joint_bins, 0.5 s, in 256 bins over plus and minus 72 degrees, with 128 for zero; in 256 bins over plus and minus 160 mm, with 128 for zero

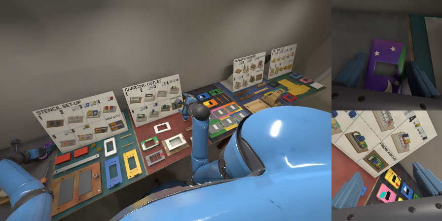R joints 20 0 144 9 -88 108, 502 -332 220, 83 -13 -55, 43 -48 76, 94. L joints 41 41 50 33 -67 123, 665 571 20, 63 -11 -77, -18 -98 0, 78. Torso joints 607. Base. Camera 101 -31 728, 59 -26 -77, -41 -91 0

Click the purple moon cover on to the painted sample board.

128 128 128 128 128 128 255 128 128 128 128 128 128 152 128 128 128 128
